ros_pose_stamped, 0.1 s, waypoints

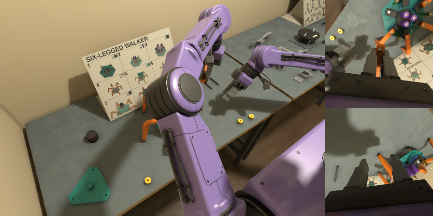R 458 -199 108, 18 50 -85, -61 74 30, 50. L 497 -80 246, -1 1 -100, 81 58 0, 15. Base. Camera 100 361 745, 54 -34 -77, -55 -83 -2
right_pose: {position: {x: 0.4578, y: -0.1987, z: 0.1077}, orientation: {x: -0.290, y: 0.916, z: 0.219, w: 0.169}}
right_gripper: {position: 0.0505}
left_pose: {position: {x: 0.4973, y: -0.0799, z: 0.2458}, orientation: {x: -0.456, y: -0.890, z: -0.002, w: 0.005}}
left_gripper: {position: 0.0153}
base: {forward: 0.0000, left: 0.0000, turn_left: 0.000}

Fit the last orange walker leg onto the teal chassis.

right_pose: {position: {x: 0.4134, y: -0.2074, z: 0.0834}, orientation: {x: -0.554, y: 0.818, z: 0.091, w: 0.123}}
left_pose: {position: {x: 0.4652, y: -0.0943, z: 0.2033}, orientation: {x: -0.703, y: -0.711, z: 0.001, w: 0.003}}
left_gripper: {position: 0.0074}
base: {forward: 0.0000, left: 0.0000, turn_left: -0.001}
